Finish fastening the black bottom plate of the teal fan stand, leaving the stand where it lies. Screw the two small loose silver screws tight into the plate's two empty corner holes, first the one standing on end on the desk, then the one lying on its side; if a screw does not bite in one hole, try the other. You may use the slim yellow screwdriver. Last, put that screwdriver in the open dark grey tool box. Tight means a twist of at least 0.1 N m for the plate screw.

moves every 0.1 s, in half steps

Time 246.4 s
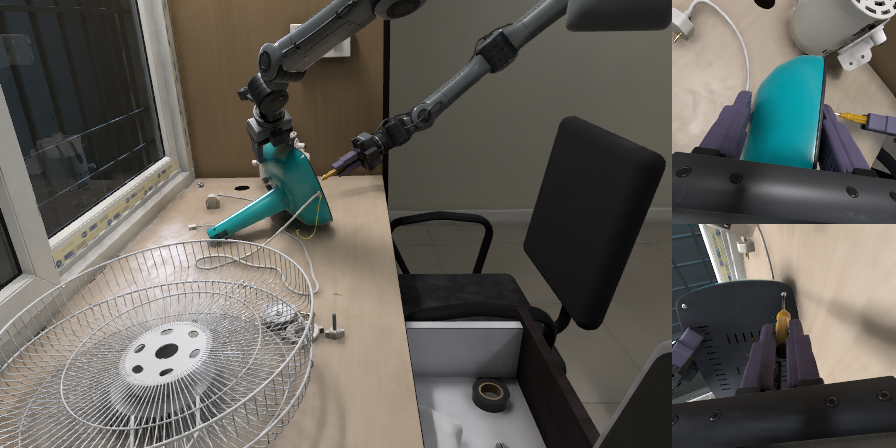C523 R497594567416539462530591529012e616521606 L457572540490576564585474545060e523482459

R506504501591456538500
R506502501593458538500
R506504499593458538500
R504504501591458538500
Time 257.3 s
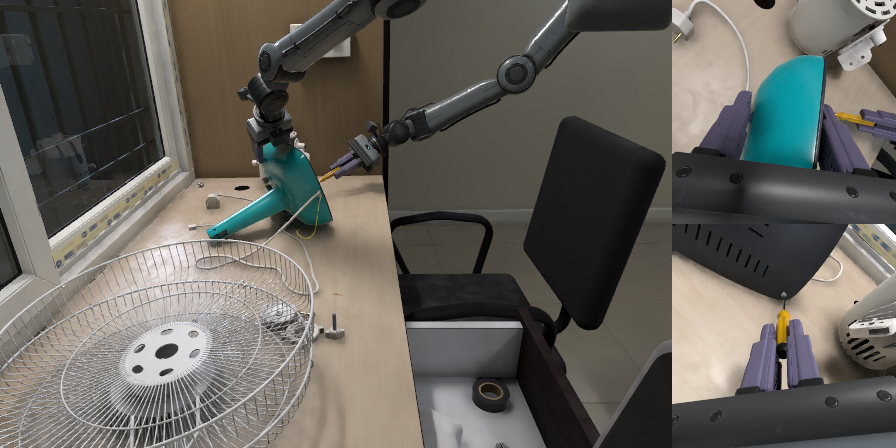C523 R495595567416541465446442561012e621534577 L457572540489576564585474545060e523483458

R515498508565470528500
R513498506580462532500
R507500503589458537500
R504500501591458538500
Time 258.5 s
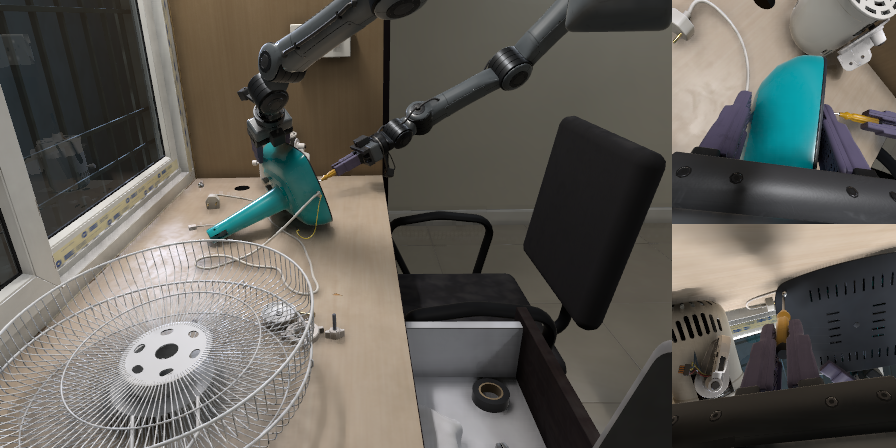C523 R497594568415537463541503409012e624532597 L457572540490576564585474545060e523483458

R506502499593458538500
R506502499593458538500
R506502501593458538500
R506502499591456538500
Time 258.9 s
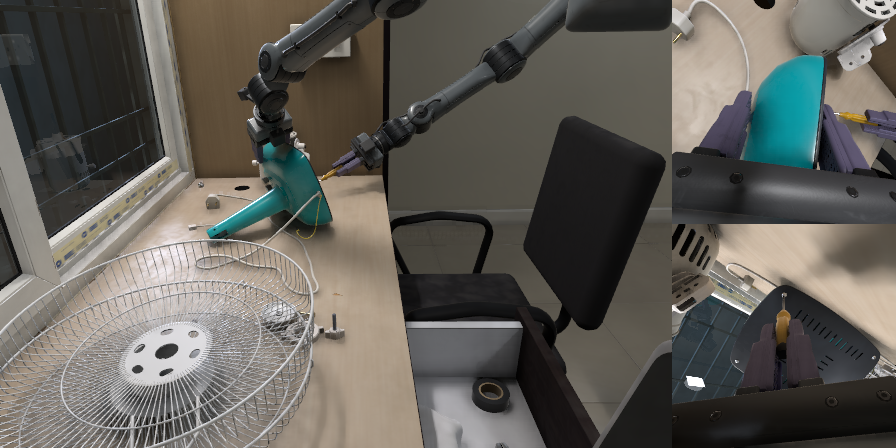C523 R497594568416538462553564445012e621527603 L457572540490576564585474545060e523483458

R506502499591456538500
R506504501593458538500
R506504501593458538500
R506504501591458538500e475470506
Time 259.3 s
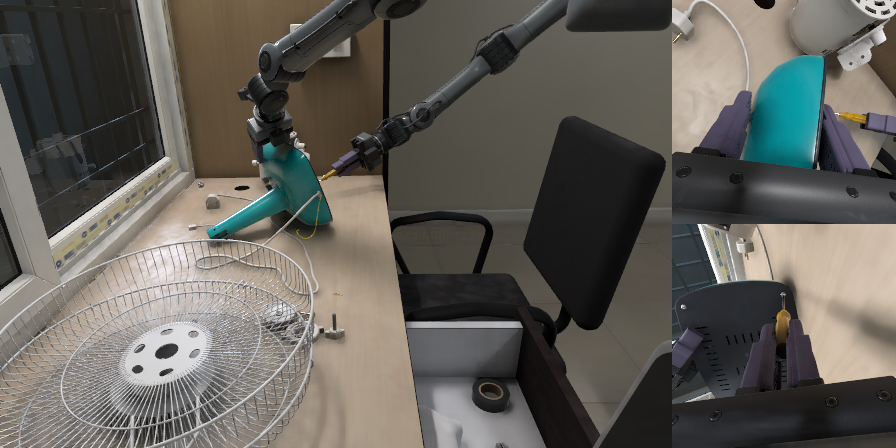C523 R497594568417540462530591529012e617522606 L457572540490576564585474545060e523483458

R504504499591458538500
R504502501593458540500
R506502501593458540500
R506504501591458538500
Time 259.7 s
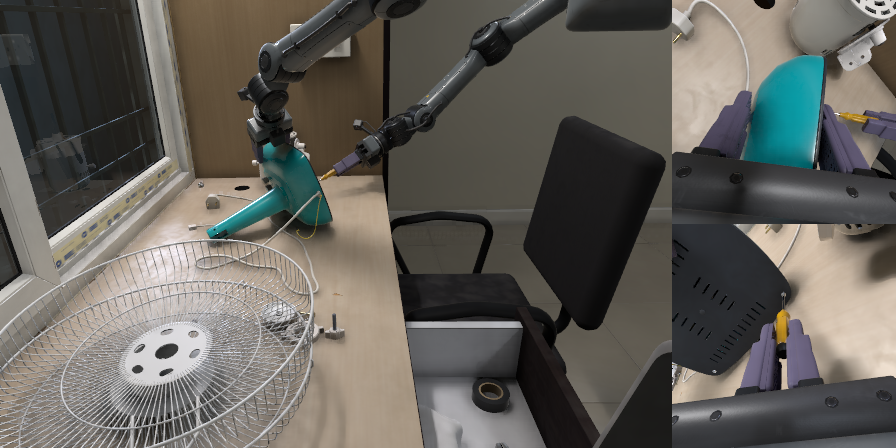C523 R497594568416540463487550585012e612516606 L457572540490576564585474545060e523482459

R504504501593456538500e485486496
R504502501593456538500e496494501
R507504503584462535500e500500500
R507504503552476522500
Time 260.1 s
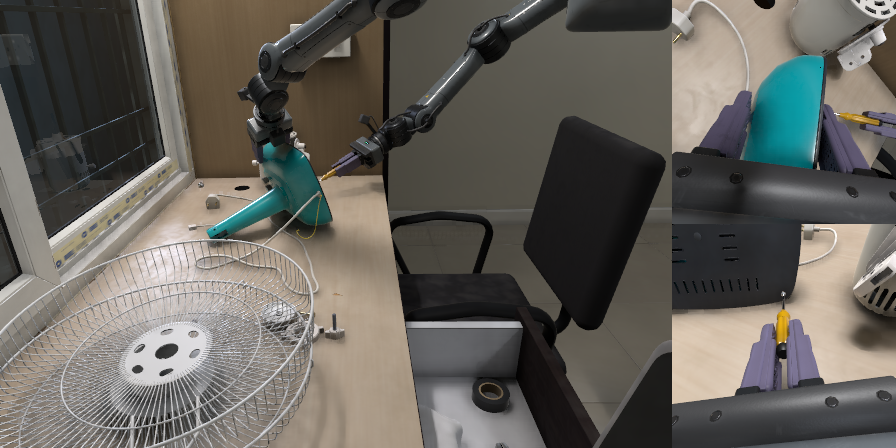C523 R497595568416541464455483587012e610514605 L457572540490576564585474545060e523483458

R506502501519492507500
hold
hold
hold
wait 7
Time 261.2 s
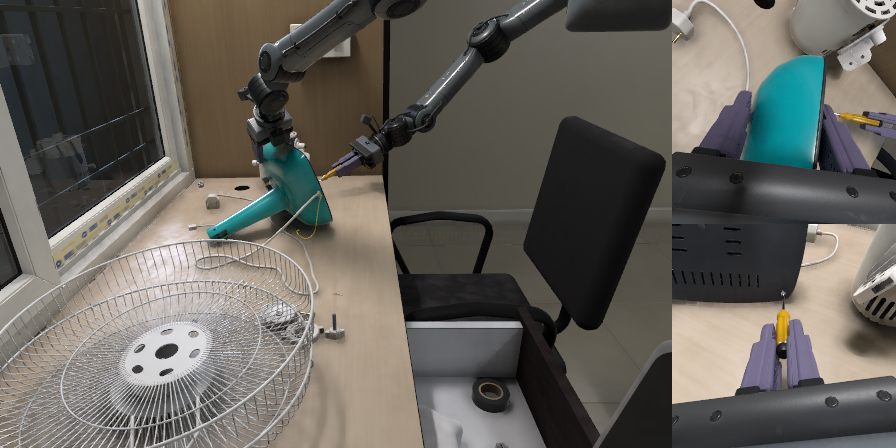C523 R497594568416541465454479586012e609513605 L457572540490576564585474545060e523483458

hold
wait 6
R502504498
R497506496
R497506496
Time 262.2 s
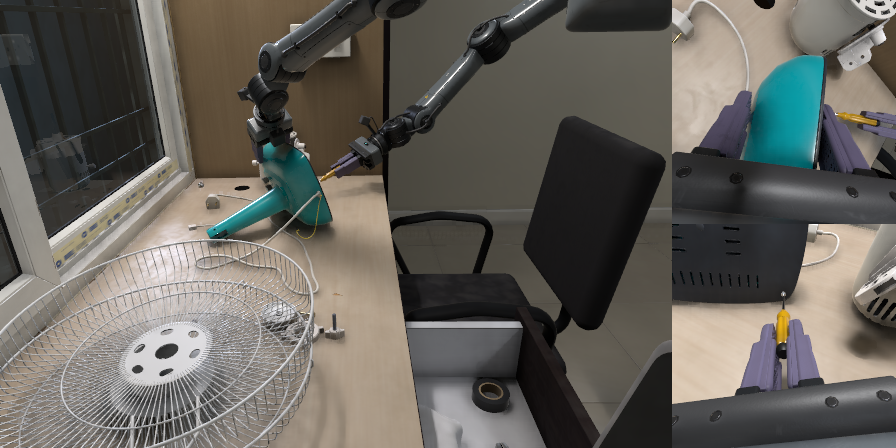C523 R496595567416541464454479586012e609514604 L457572540490576564585474545060e523483458

R500504498
R502504500
R502504500
R500504498
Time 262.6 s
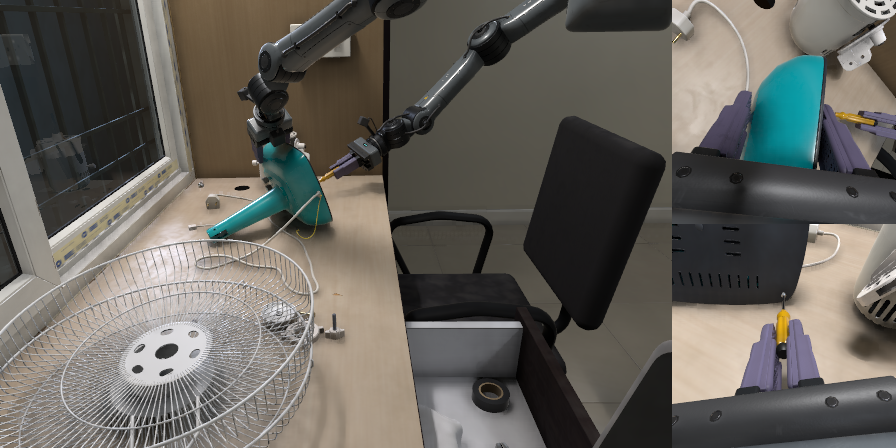C523 R495595567416541464454479586012e609515602 L457572540490576564585474545060e523483459

R500504498
R499504496
hold
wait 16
R497504496
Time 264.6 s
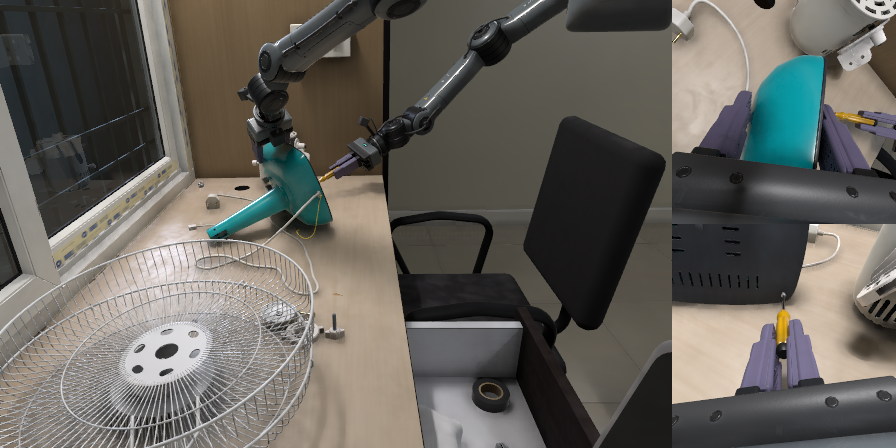C523 R495595567416540464453479586012e609515601 L457572540490576564585474545060e523483459

R497504496493502497500
R497504494461518482500
R497504494426536467500
R499504494409544460500
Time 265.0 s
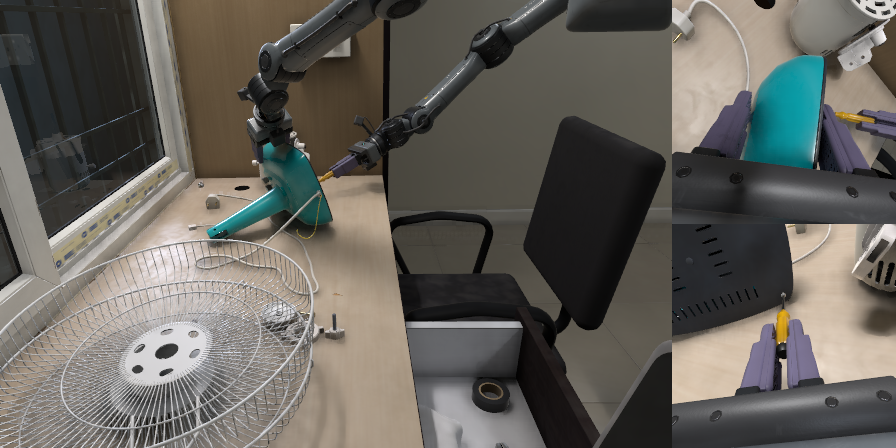C523 R495595567416541463464511593012e610517602 L457572540490576564585474545060e523482459

R499504494404544458500
R497504494406544458500
R497504494406546458500
R497504494404546458500
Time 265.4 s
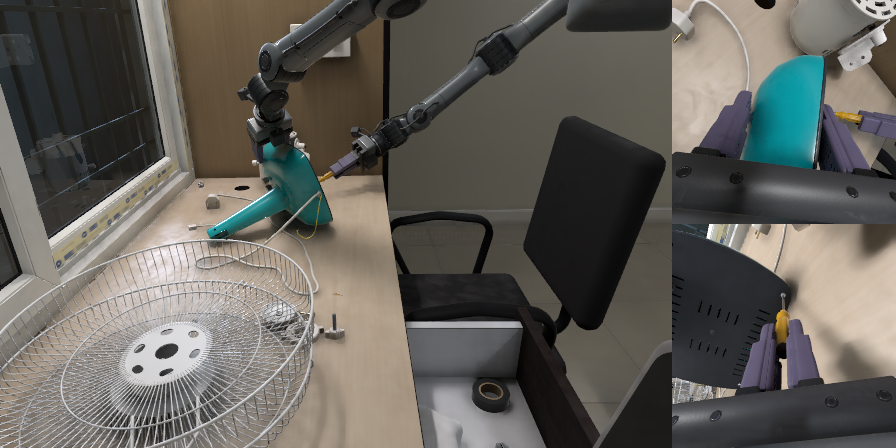C523 R495595567417540461512581557012e615522602 L457572540489576564585474546060e523482459

R497504494405546460500
R497504494406546458500
R497504494406544458500
R497504496406544458500
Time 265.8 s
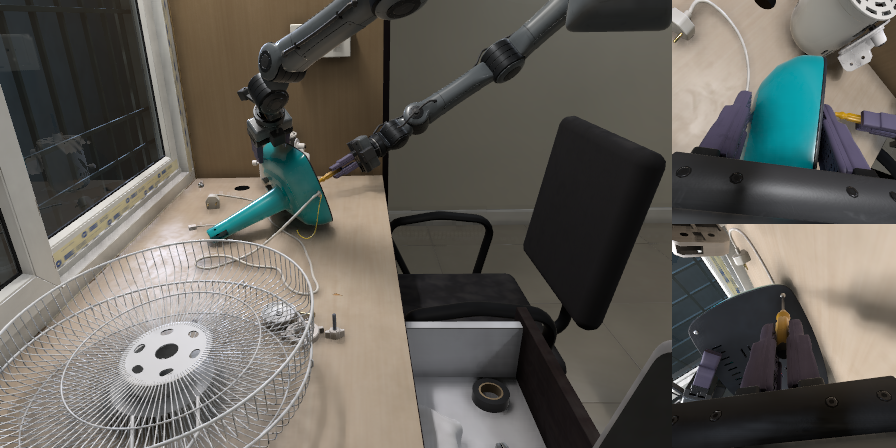C523 R495595567416538461547587483012e618527598 L457572540489576564585474546060e523482458

R497504496406546458500
R497504496406546458500
R497506496404546458500
R498506498404546458500
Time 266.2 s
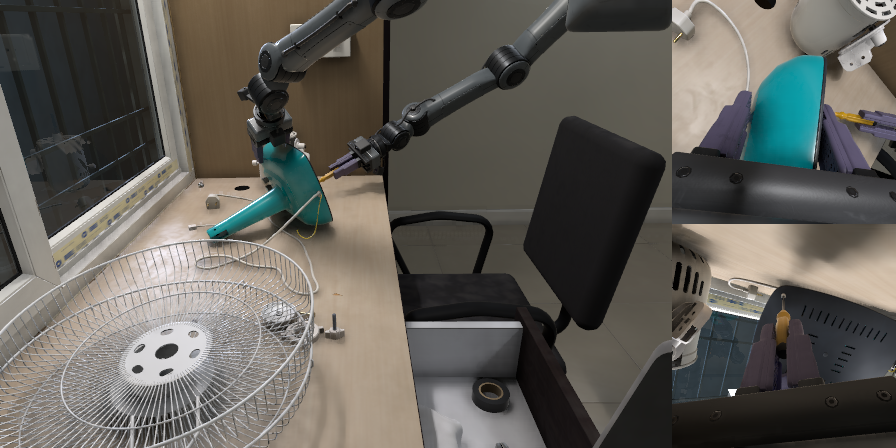C523 R495595567415536462550533420012e620531593 L457572540489576564585474546060e523483458

R497504496406544458500
R498506498406544458500
R498506498404544458500
R497506496404544458500
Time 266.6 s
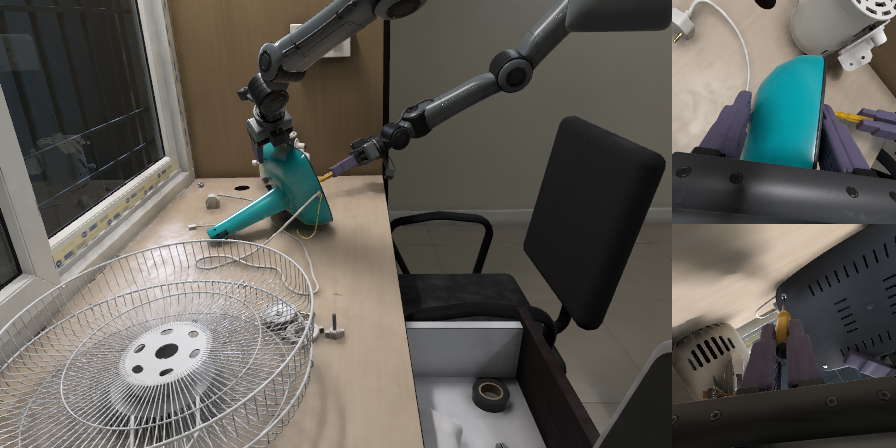C523 R495595567415536463525466409012e620532587 L457572540489576564585474546060e523483459

R499506496406544458500
R499506496406546458500
R499506496406546458500
R499506496406544458500
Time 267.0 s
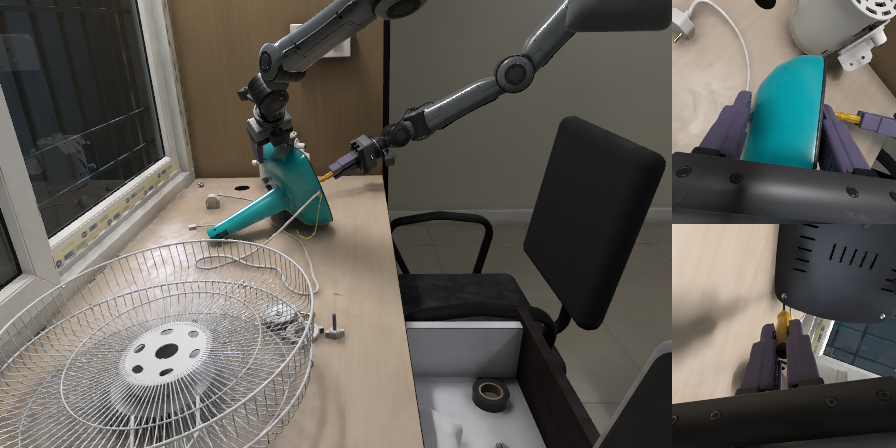C523 R495595567415538465476411462012e620533581 L457572540489576564585474546060e523483458

R499506496404544458500
R499506496404546458500e490494485
R499506496406546458500e493494495
R499506496406544458500e492494499
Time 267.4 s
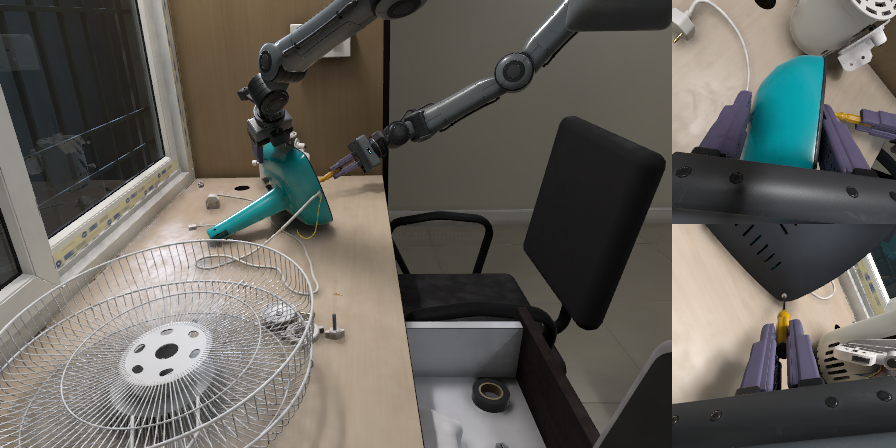C523 R495595567415539465448424539012e619533577 L457572540489576564585474546060e523482459

R499506496413540461500e492494499
R499506496445526474500
hold
hold
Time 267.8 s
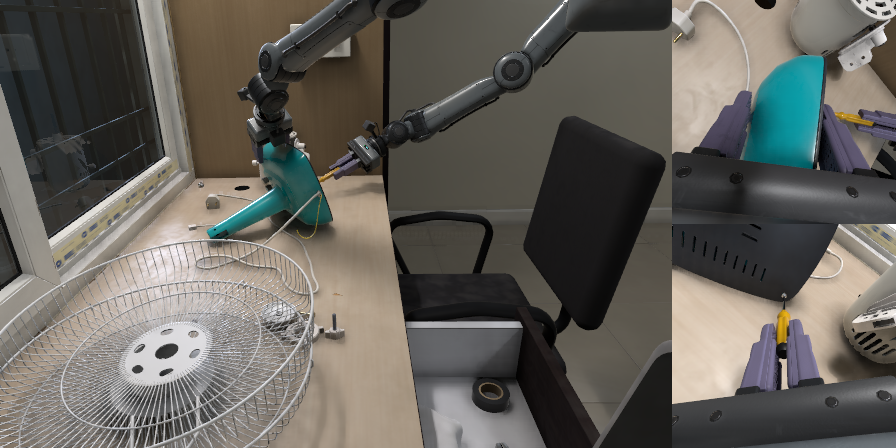C523 R495595567415539464447449568012e619532577 L457572540489576564585474546060e523482459

R499506496499502496500
hold
hold
hold
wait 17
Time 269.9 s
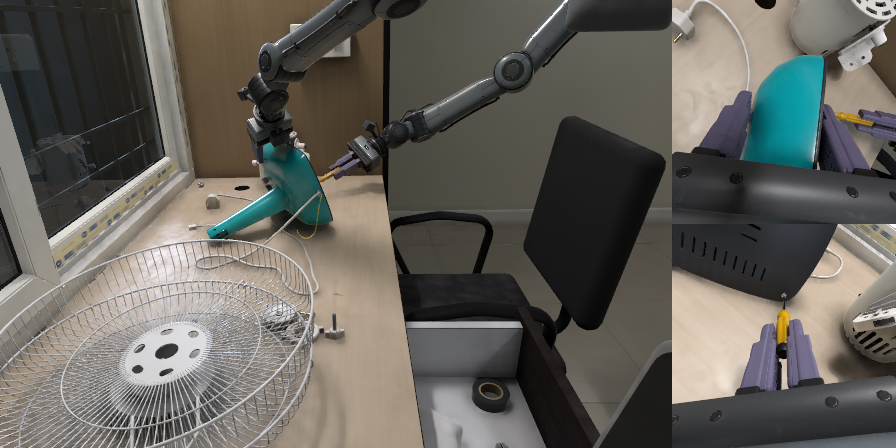C523 R495595567415539464448450569012e619533577 L457572540489576564585474546060e523482459

R502504500512496502500
R508500501528488508500
R513498504547480517500
R517498505567470526500
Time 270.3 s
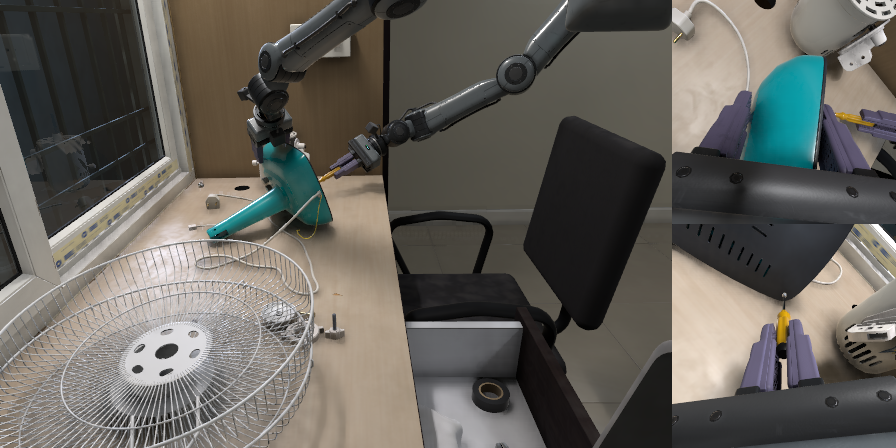C523 R496595567415540465447434552012e622535577 L457572540489576564585474546060e523483458

R513498506580462534500
R507500503589458539500
R502500502591458538500
R504500501593458538500e504496542
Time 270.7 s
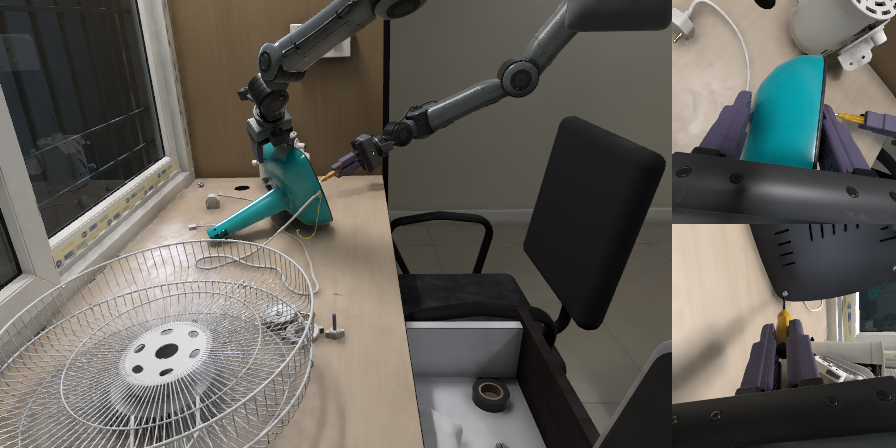C523 R496594568415539465465408483012e624536583 L457572540489576564585474545060e523482458

R506502501593458538500
R507502503593458538500
R504500499593456538500
R504502501591456538500
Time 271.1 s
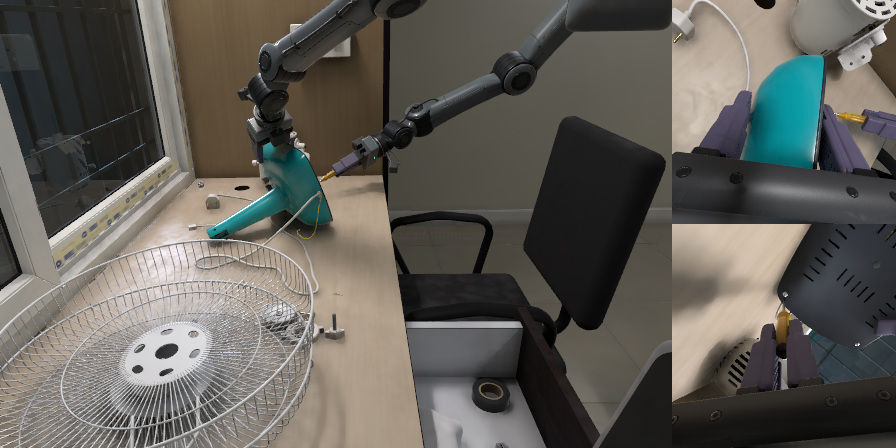C523 R496594568414538465501434425012e624534592 L457572540489576564585474545060e524482458

R504502501591458538500
R506502501593458538500
R506502499593458538500
R506502499591458538500
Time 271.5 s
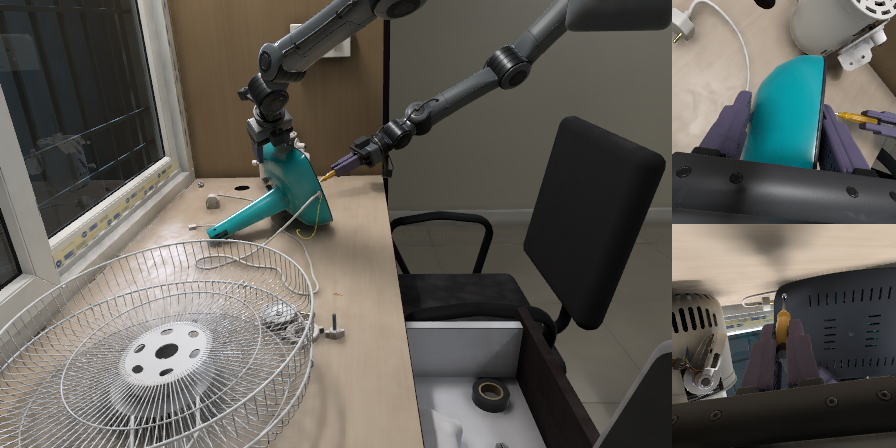C523 R496594568415537463544513411012e622530598 L457572540489576564585474545060e523482459

R504500499593458538500
R504500499593458538500
R506502501593458538500
R506502501591458538500
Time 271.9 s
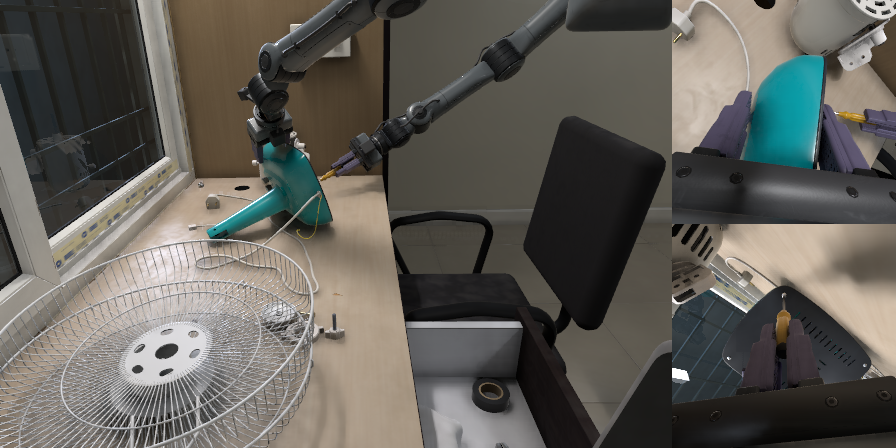C523 R496594568416538462552577462012e619526602 L457572540489576564585474545060e523482459

R506502499591458538500
R506502499593458538500
R506502499593458538500
R506504501591458538500e474470504
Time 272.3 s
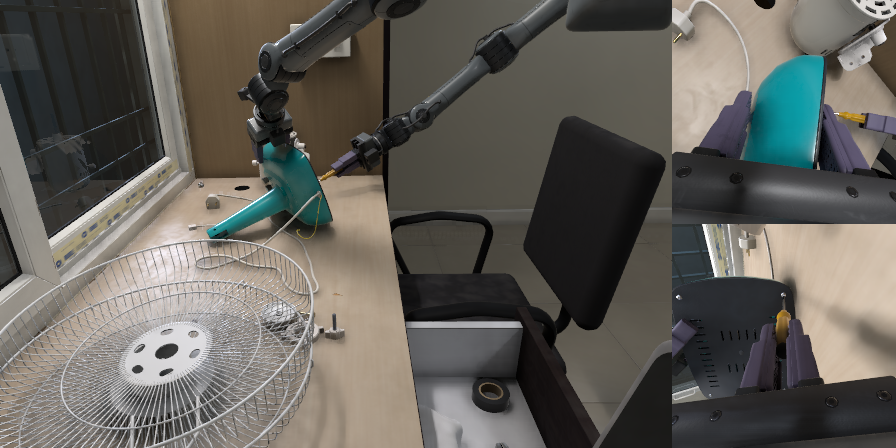C523 R497594568416540462530591529012e615520605 L457572540489576564585474545060e523482459

R506504501591456538500
R504504501593456538500
R506504501593458538500
R506502501591458538500e490488500
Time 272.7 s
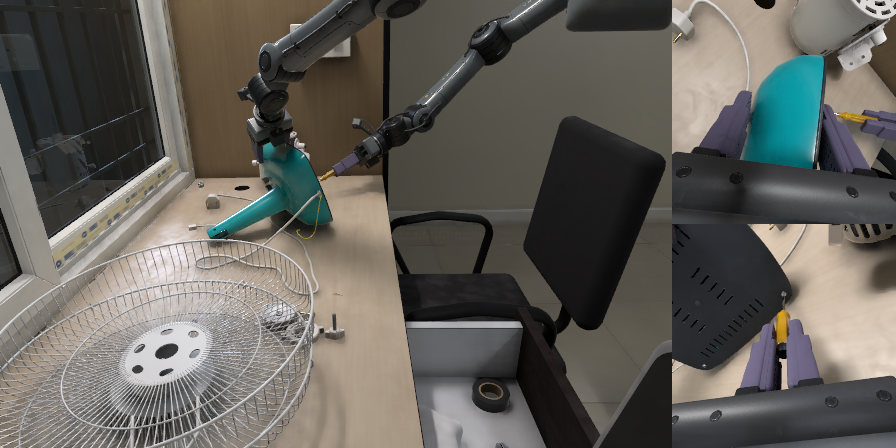C523 R496594568417541463486550585012e610514604 L457572540490576564585474545060e523482459

R507504503591458538500e498498500
R506504501587460537500e500502500
R506502499554476522500
R506502501517492507500
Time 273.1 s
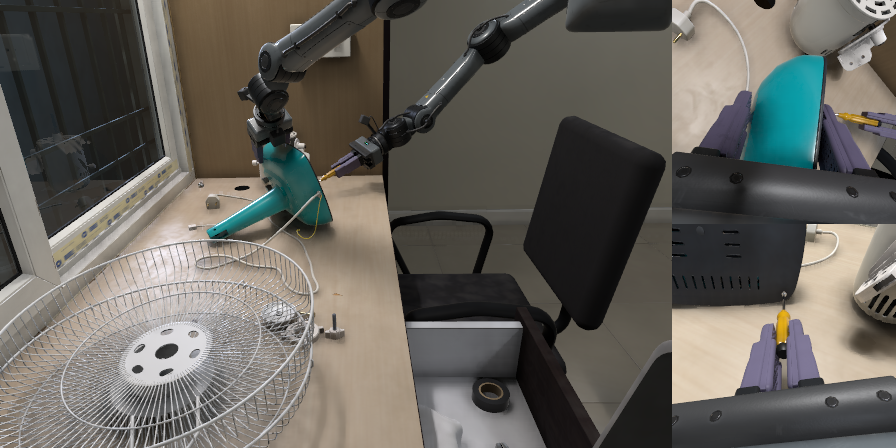C523 R497594568416541464454481587012e609514605 L457572540489576564585474545060e523483458

R504502501
hold
hold
hold
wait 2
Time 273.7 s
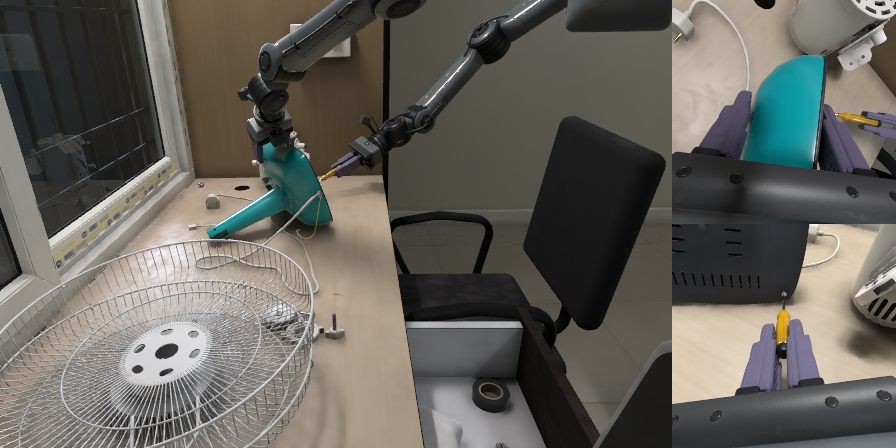C523 R497594568416541464453480586012e609514604 L457572540489576564585474545060e523483458

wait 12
R504504499
R500504500
R500504500
R500504500
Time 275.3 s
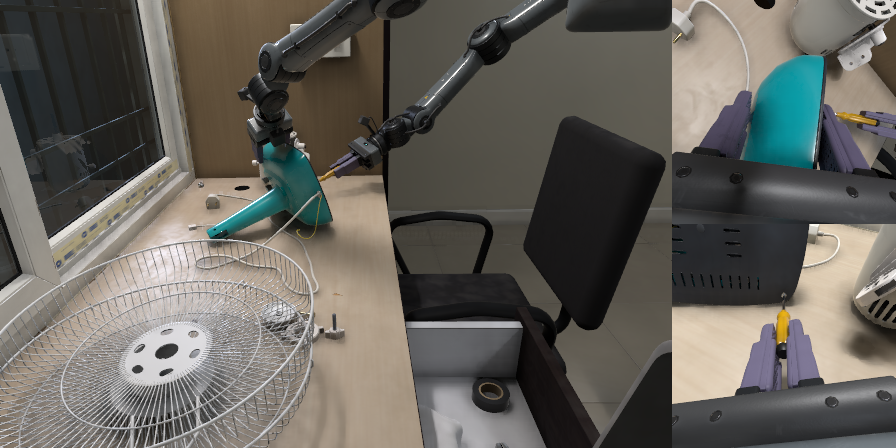C523 R496595567416540464453480586012e609515603 L457572540489576564585474545060e523483458

R502504500
R502504500
R502506498
R500506498
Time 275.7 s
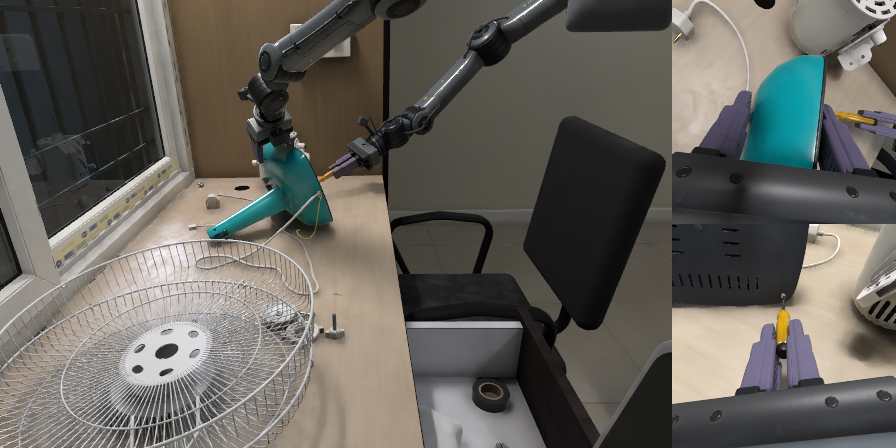C523 R495595567416540464453480586012e609515601 L457572540490576564585474545060e523483458

hold
hold
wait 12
R499504496
R499504496495504495500
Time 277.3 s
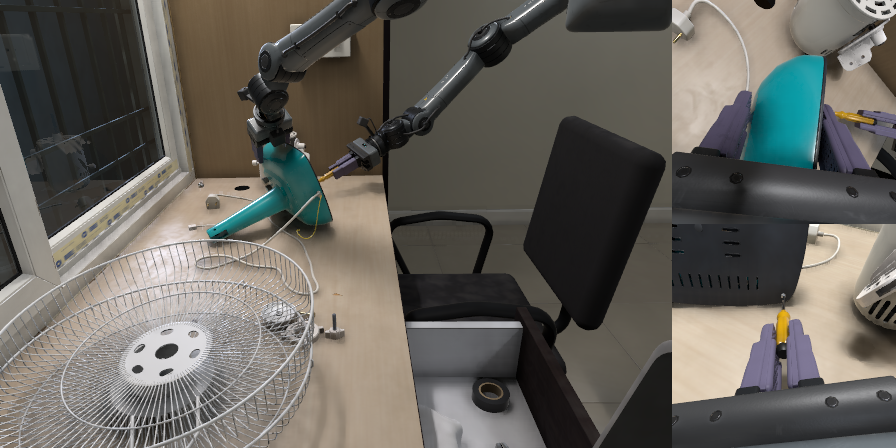C523 R495595567416540464453480586012e609516601 L457572540490576564585474545060e523483459

R499504496463518482500
R499506496426534467500
R499506494409542460500
R499504494406544458500
